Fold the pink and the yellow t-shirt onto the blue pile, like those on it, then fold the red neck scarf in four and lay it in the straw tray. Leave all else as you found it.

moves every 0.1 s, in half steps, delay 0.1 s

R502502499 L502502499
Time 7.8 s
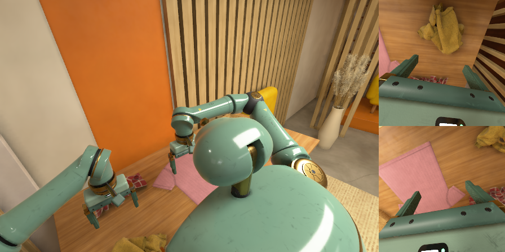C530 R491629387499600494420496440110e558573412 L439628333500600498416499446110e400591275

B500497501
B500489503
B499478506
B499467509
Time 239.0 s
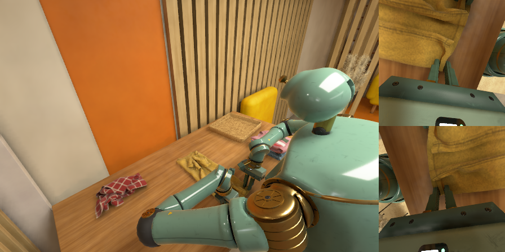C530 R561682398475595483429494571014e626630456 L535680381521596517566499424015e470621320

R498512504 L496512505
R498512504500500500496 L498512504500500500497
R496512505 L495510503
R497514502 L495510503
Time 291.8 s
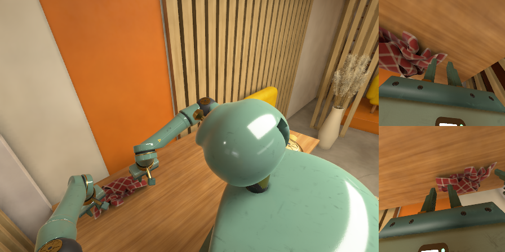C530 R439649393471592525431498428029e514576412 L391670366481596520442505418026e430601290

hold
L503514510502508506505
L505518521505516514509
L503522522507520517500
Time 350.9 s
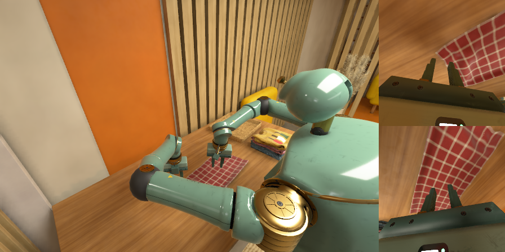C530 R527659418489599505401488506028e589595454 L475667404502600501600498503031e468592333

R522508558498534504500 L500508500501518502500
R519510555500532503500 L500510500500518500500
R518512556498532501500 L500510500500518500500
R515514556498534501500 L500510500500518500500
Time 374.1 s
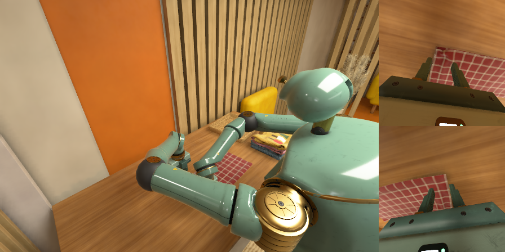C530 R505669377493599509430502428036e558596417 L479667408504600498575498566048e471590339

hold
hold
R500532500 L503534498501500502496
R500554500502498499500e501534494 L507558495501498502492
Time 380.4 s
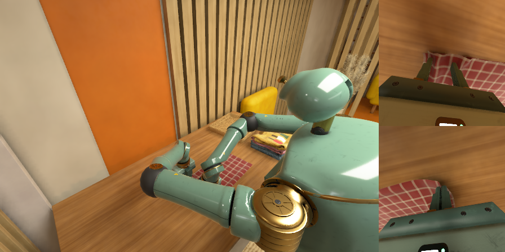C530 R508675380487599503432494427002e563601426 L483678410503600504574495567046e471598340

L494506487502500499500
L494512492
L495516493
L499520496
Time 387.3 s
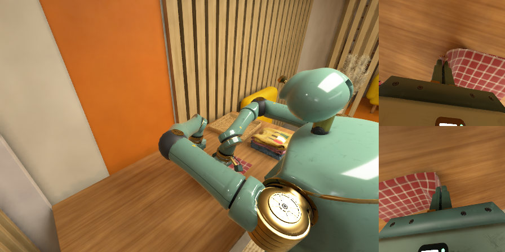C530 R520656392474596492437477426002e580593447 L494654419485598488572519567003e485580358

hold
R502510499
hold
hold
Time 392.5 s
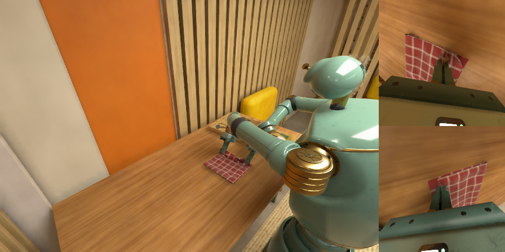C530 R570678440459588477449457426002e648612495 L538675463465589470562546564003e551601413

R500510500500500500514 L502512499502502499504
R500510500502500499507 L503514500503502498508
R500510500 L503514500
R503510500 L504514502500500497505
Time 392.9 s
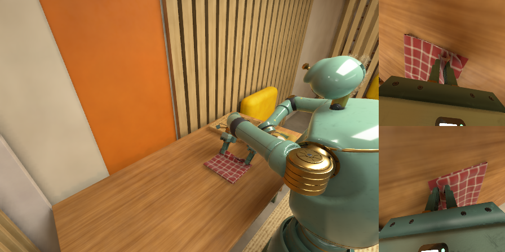C530 R570678440459589478448458425009e647612495 L538676463466590472563544564011e550601413

R504512502502500499505 L505512504502500496500
R503510500502500499509 L507510503503500498504
R503508500503500498500 L505508504505500497500
R504508502503502498504 L506508505505500494505
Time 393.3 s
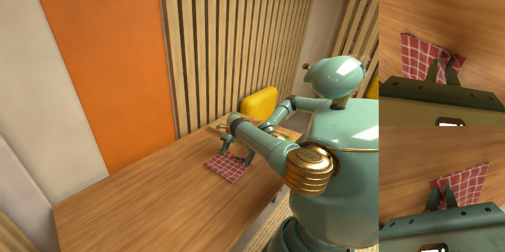C530 R570679441460589479448459425018e647612495 L539677464467591473564542564020e550601413

R505506504504502495500 L507508507505500494500
R505506504504500495504 L509508506504500495505
R506506505505500497500 L509506506504500495500
R508506504505502497500 L509506506507500495500
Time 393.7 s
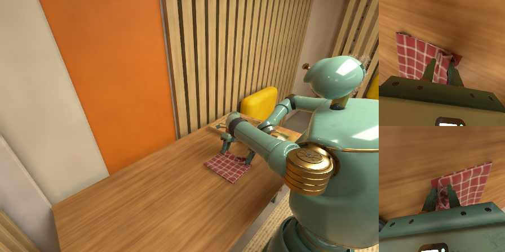C530 R571678442462591481446462424026e646610495 L541677466471593476566537566030e548601412

R504506502
hold
hold
hold
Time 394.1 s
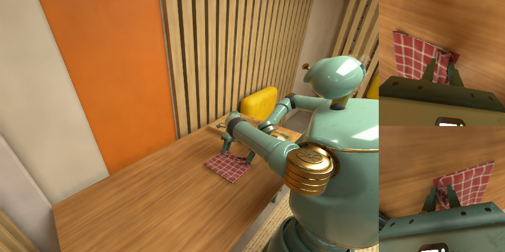C530 R572678443464592484445465424026e646609495 L542676467473594479566534567030e547600412

hold
R500490497500504497500 L500488500502500496500
R500472497503508493500 L500470500505500494500
R499470496503510490500 L497468500507500493500e466476487
R498478494501512492500 L494478499504500492500
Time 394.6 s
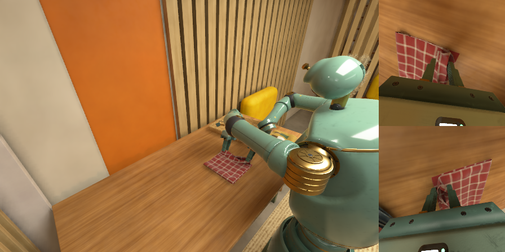C530 R572673442466593486441467426026e643604495 L542671467476595481567530567030e542596410

R497486492500520493500 L492486499504500492500
R499492491495530493500 L490492497504500492500
R497494485494536495500 L487494495504500492500
R496496481495536493500 L483496493504500495500
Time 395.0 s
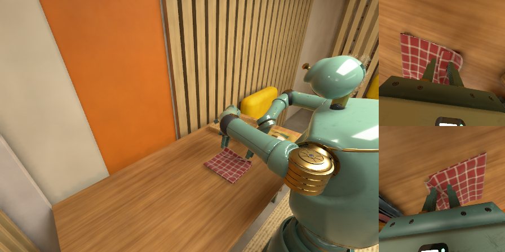C530 R572668441469595490429470436026e639603494 L540667467481597484569525568030e538594408

R493498480495536493500 L479500491503500493500
R491500480495536493500 L476500487504500492500
R489502478495536493500 L476500487504500492500
R488502476494536495500 L474502487504498492500
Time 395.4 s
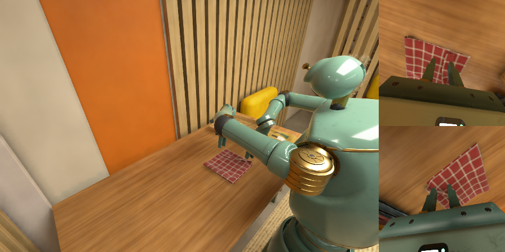C530 R571666437472596494413472460026e632603491 L536664465486598487570519569030e531592403

R488504479494534495500 L476504487504498492500
R487506482495534493503e470512482 L482506486504500495505
R488508484497536495500e473514482 L485508486504500495500
R490508485497536500500e478512483 L486510488504500495500
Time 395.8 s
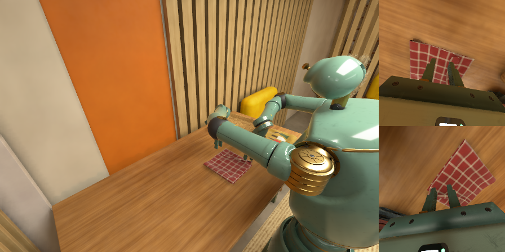C530 R568665432476597498403476490029e623605486 L530663462492599491570512570035e523592397

R490510485497534500500 L486510488502500496500
R488510484497536500504 L486510488502500496500
R488510486497536500500 L485510489504500495500
R488510486497536500500 L485510489505500497504
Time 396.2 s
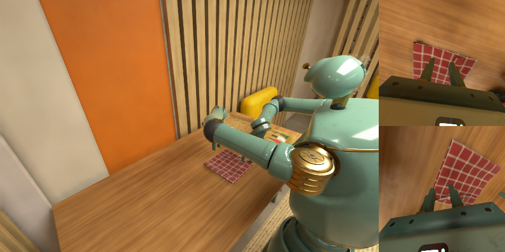C530 R566665429476597502404476515033e620607483 L527663459495600493571509570035e520592394

R488510484497536500500e474494481 L486510488503500498500
R490510485499536498505e473482482 L485510486502500496500
R490508485500536500500e476488483 L486508488504500495500
R491508487498534501500e480500482 L486508490
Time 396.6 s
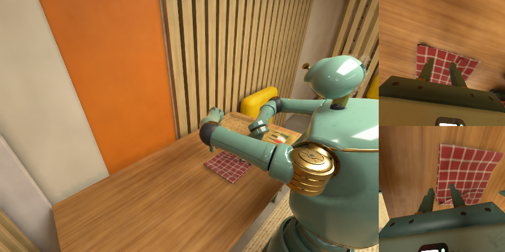C530 R563665425479597508413478545038e613606478 L523664456498600496571504570039e515592389

R491510487497534500500e481494484 L487510489502500496500
R489510488497536500504e480490482 L489510488504500495503
R488510486497536500500 L489510488505500497500
R489510488497534500500 L489508491503500498500
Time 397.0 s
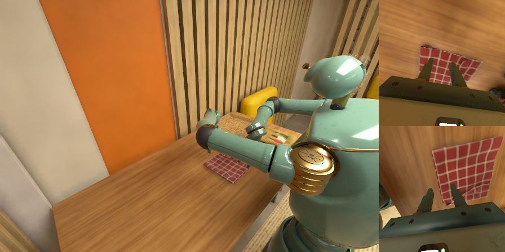C530 R561665423481598511427479565042e610605475 L521664455501600498571500570042e513593386

R489508488498534501500e484500484 L489508491503500498500
R490508490500534503500e484490484 L490510490
R489510488500534503500e485494486 L491510487502498499500
R487510489498534504500e487496485 L492510489503500498500
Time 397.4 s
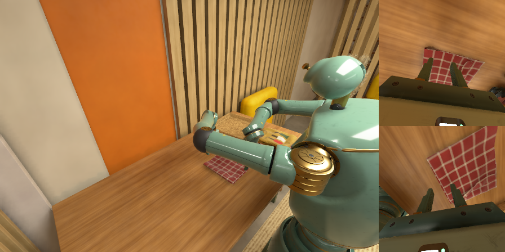C530 R559665420484598514447480582042e606605471 L518664453503600501571498570042e510593382

R489512491498534504500e487494485 L491512491
R489512491500534503500 L490512490503500500500
R489514491500534503500 L492514489503500500500
R487514492498534504500e490502485 L492514489503500498500
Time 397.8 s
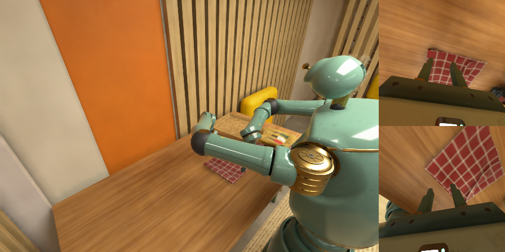C530 R556666417486598517471480593042e603604468 L516665450503600503571496570042e508594378

R487516492498534504500e488494486 L493514490
R487516492500534503500 L495516489502500499500
R488516494500534503500 L495516489503500500500
R488514494501534504500 L495514489503500500500
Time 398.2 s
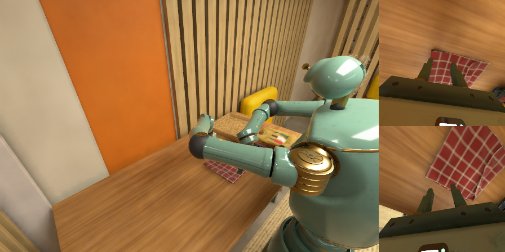C530 R553667416489597519498480598042e601604464 L515666448505600505571493570042e506595375

R488514494499534506500 L495514489503500498500
R490516493498534504500e494500487 L496516491
R489518495500530503500e494500487 L497518492
R490518497498528504500e496506491 L496518491500498500500
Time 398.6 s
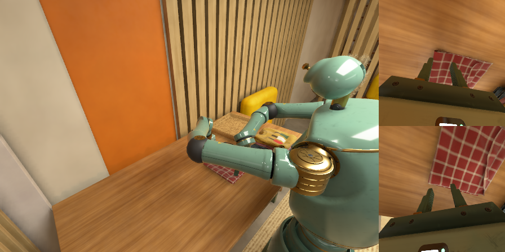C530 R550669414492597521524481595042e599606461 L513667446506600507571491570042e505596372

R492520496499528506500 L496520491
R490522497499526506500 L499522491
R489524498499526506500e494502492 L499524491500498500500
R489524498499526506500 L499524491
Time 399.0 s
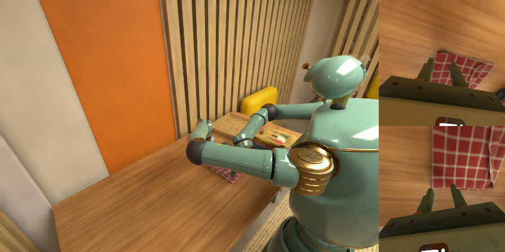C530 R547671414493597522545483588042e598608459 L512670444506600507570491571042e504597370

R489522498498528504500 L497524490
R490522497498526504500 L500522490
R494518499500514503500 L501518494
hold
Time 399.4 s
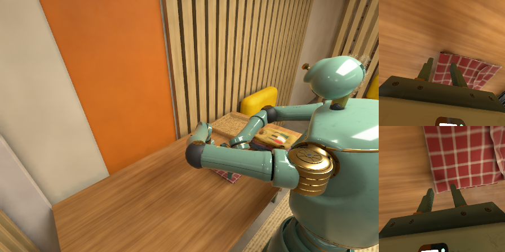C530 R544674413495597522563486577042e597610457 L512673442506600507569491571042e503599369

hold
R502508499
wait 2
R498522501499504498500 L508518501502502499503
R497532502499506498503 L513528505
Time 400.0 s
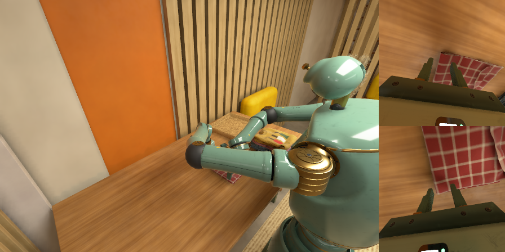C530 R544675413495597522564486575042e597611456 L512674442506600507570491571042e503600369

R497534502498506497500 L511530505502504499497
R500532503498506497495 L507528503
R500530500 L504528502501502502500
R500526500 L503528500
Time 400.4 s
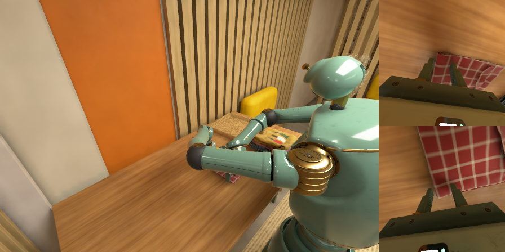C530 R543680414498598521567486573040e597613455 L514678443507599508571490569040e504602370

R502522499 L502526499
R502522499 L502522499
L503516500
hold
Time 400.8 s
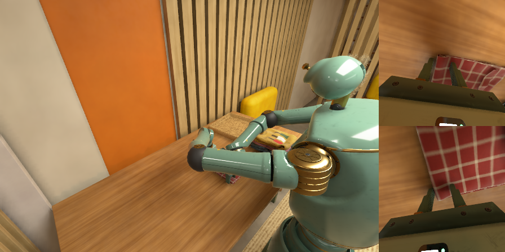C530 R543683414498598521567486573039e598615454 L514681443506600508572490569041e504604370

hold
R504516502502500499495 L504514502502500496494
R505516504502502496490 L505514504502500496489
R507516507504502495500 L508514504502500496500
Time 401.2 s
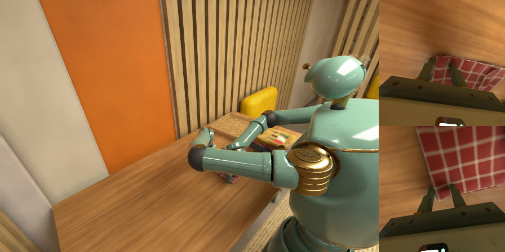C530 R543683414497598520567487573039e598615455 L515681443506599508571490569035e505604370

R507516507504500495493 L509514506504502495492
R509516509 L510514507
R509516509505500497494 L509514506503500498494
R511516509504502495500 L510514507505500497500
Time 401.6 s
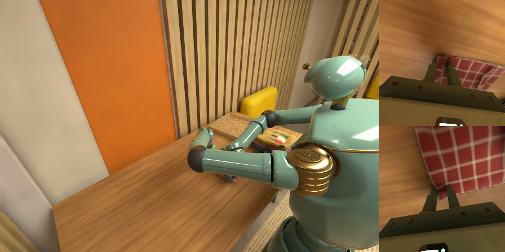C530 R544683414500598522567484572020e597614454 L515681444508599510572487569018e504605370

R507516507504502495500 L509512506504500495500
R507516507
hold
L505514504
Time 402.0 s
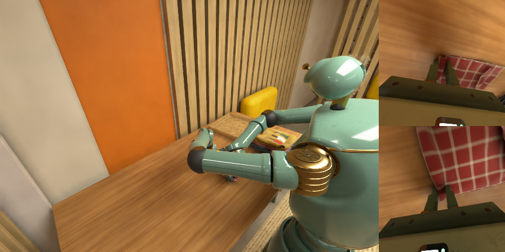C530 R545683415501597523568482571019e597614454 L516681444510599511571485569019e504605370

L505514504502502499503
hold
R506516508502500499494 L505514504502500499494
R506516508503500498500
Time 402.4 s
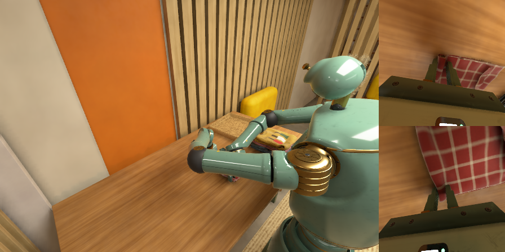C530 R545683415501597523568482571017e597614454 L516681445509599511571485568022e504605370

R506516508504500495495 L506514505502500496490
R509514509504500495500 L506514505502500496494
R510514510505500497494 L505514504502500496500
R507514510505500497500 L505514504
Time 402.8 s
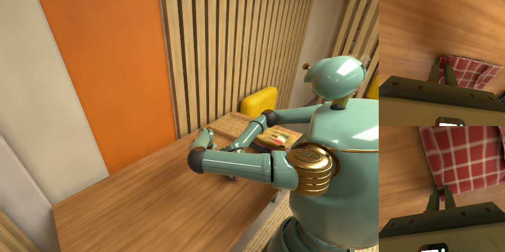C530 R546683415502597524567480571012e597614454 L517681445511599513571483568013e504606369

R506514508504502495494 L505514504503500498494
R506516508 L506514505502500499494
R506516508
L505514504
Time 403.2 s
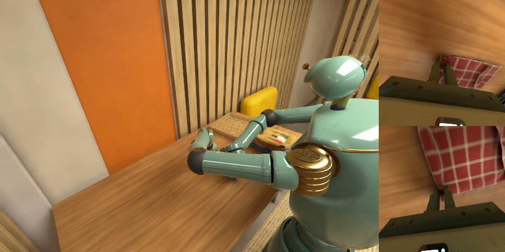C530 R546683416504597526567479571012e597613454 L518681446512598514571482568012e505606369

hold
hold
R506500508500500500500 L506500505
R509486509498500501500 L507484507497500502500
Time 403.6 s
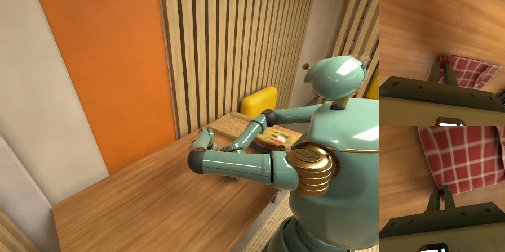C530 R547682417504597525567479571012e597613455 L518681446512598514571482568012e505606370

R506478505495498503500 L506474505496500505500
R504476502495498503500 L504474502496500505500
R504476502495500503500 L504476502495500503500
R504478502495500503500 L504478502495500503500
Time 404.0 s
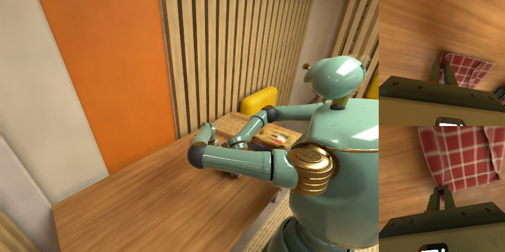C530 R548675418501598522567483572011e599609460 L519673447509599510571486569012e505601372

R504490502 L503490500
hold
hold
hold
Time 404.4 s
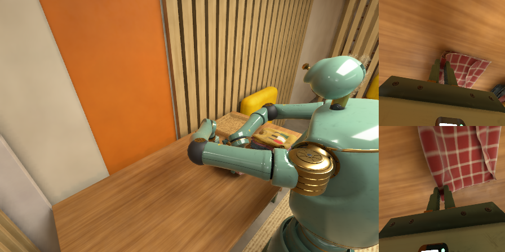C530 R548672418500598521567485572011e599608461 L519670447508599509571488569012e505599373

R510490507499500498500 L511488509
R519468516 L523468518497502500500
R524460520499500498500 L527460520496502498500
R524460520 L523460518497500495500
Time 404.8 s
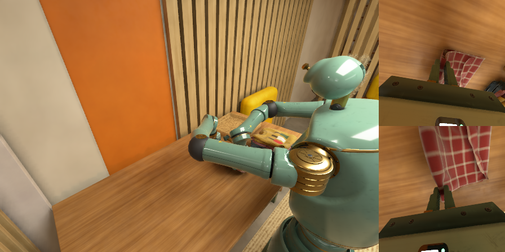C530 R551666420501598520567485572011e601605464 L522665450509599508572488569012e506596375

R522460521498498497500 L518460519497500495500
R523460523 L519460521
R525458521499500498500e520474525 L519456521496500498500
R524458520499500498500 L521456519
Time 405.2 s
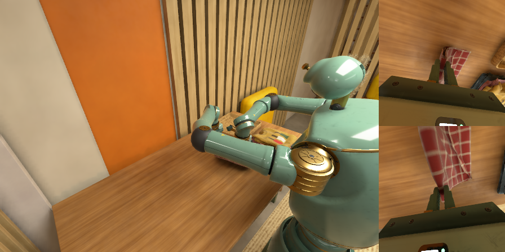C530 R556653426501598518566485573011e606597472 L527652455512599505571488569012e510589381

R521456522500498497500 L522454521499498498500
R520450525 L521450522500498497500
R520446525500498497500 L520446525502496499500
R519444523502496496500 L519446526502496499500
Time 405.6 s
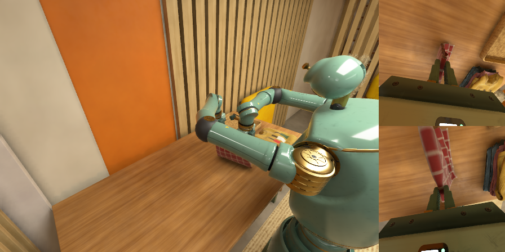C530 R561640431502598518565485574011e610587476 L532639460513599505570487570012e514582386

R519446526503496498500 L516448526502496499500
R519452526502496499500 L515452524503496498500
R517462527502496499500 L509460520503496498500
R514470527503494498500 L503468515502494499500
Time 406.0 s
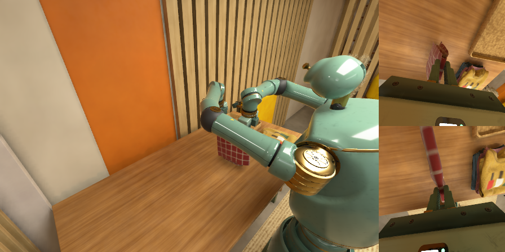C530 R565628437503598520563483576011e616578479 L534626466514599508567485572012e519575390

R509476526505488497500 L498478511503488498500
R506482530507480495500 L491482509508480497500
R503488532508476497500 L486486505508476497500
R500490532508476497500 L486488505508476497500
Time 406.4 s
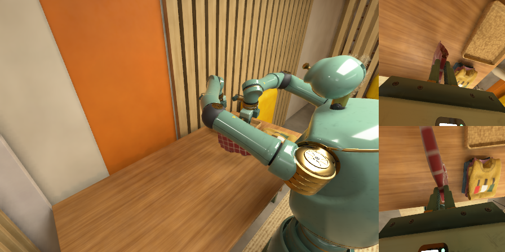C530 R566621444502597525551478583011e620570481 L533620468515598513557481580012e519573389

R500490532508474497500 L482488506508474497500
R497490534508474497500 L479488505508474497500
R495490538508476497500 L479490505508476497500
R495492538508476497500 L479492505506476498500
